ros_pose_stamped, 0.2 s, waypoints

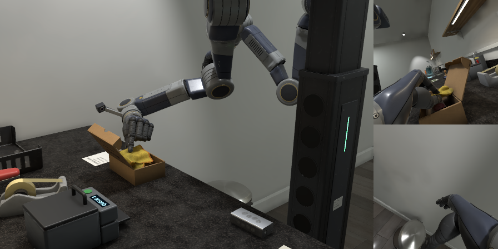R 440 -95 158, 0 0 -100, 100 0 0, 96, tips 15 -12 123, 21 106 124, 4 106 125, -13 107 122, -28 104 102. L 217 433 60, -59 53 -61, 71 -3 -70, 0, tips 15 -39 125, 16 -53 126, 7 -45 63, -10 -43 56, -22 -42 51. Camera -704 1002 485, 73 -61 -31, -64 -77 0
right_pose: {position: {x: 0.4396, y: -0.0952, z: 0.1580}, orientation: {x: -0.707, y: -0.707, z: 0.001, w: 0.000}}
right_gripper: {position: 0.0960}
right_thumb: {thumb_x: 0.0150, thumb_y: -0.0120, thumb_z: 0.1231}
right_index: {index_x: 0.0211, index_y: 0.1056, index_z: 0.1242}
right_middle: {middle_x: 0.0040, middle_y: 0.1063, middle_z: 0.1253}
right_ring: {ring_x: -0.0125, ring_y: 0.1067, ring_z: 0.1216}
right_little: {little_x: -0.0281, little_y: 0.1043, little_z: 0.1022}
left_pose: {position: {x: 0.2169, y: 0.4330, z: 0.0602}, orientation: {x: -0.714, y: -0.545, z: 0.080, w: 0.431}}
left_gripper: {position: 0.0000}
left_thumb: {thumb_x: 0.0152, thumb_y: -0.0390, thumb_z: 0.1254}
left_index: {index_x: 0.0163, index_y: -0.0528, index_z: 0.1260}
left_middle: {middle_x: 0.0067, middle_y: -0.0447, middle_z: 0.0629}
left_ring: {ring_x: -0.0100, ring_y: -0.0430, ring_z: 0.0559}
left_little: {little_x: -0.0218, little_y: -0.0415, little_z: 0.0511}

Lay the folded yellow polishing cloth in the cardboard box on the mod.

right_pose: {position: {x: 0.4396, y: -0.0951, z: 0.1581}, orientation: {x: -0.707, y: -0.707, z: 0.001, w: 0.000}}
left_pose: {position: {x: 0.2211, y: 0.4323, z: 0.0573}, orientation: {x: -0.716, y: -0.555, z: 0.065, w: 0.419}}
left_thumb: {thumb_x: 0.0172, thumb_y: -0.0600, thumb_z: 0.1173}
left_index: {index_x: 0.0203, index_y: -0.0336, index_z: 0.1184}
left_middle: {middle_x: 0.0067, middle_y: -0.0439, middle_z: 0.0635}
left_ring: {ring_x: -0.0103, ring_y: -0.0425, ring_z: 0.0562}
left_little: {little_x: -0.0214, little_y: -0.0415, little_z: 0.0511}
